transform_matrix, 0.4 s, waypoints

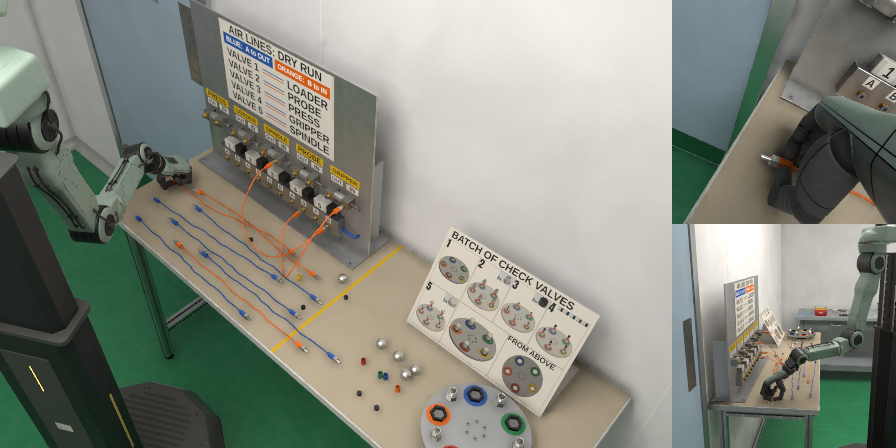R 659 39 -3, 10 14 -99, 83 -56 0, 3, tips 23 40 129, 24 71 131, 8 53 90, -14 48 79. Base. Camera -844 -903 1464, 69 18 -70, 25 -97 0
matrix: 0.550 0.830 0.096 0.659 0.817 -0.558 0.143 0.039 0.172 0.000 -0.985 -0.003; gripper: 0.003; thumb: 0.023 0.040 0.129; index: 0.024 0.071 0.131; middle: 0.008 0.053 0.090; ring: -0.014 0.048 0.079
base: 0.000 0.000 0.000

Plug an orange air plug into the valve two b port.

gripper: 0.000; thumb: 0.024 0.052 0.122; index: 0.027 0.057 0.123; middle: 0.008 0.052 0.086; ring: -0.014 0.049 0.075
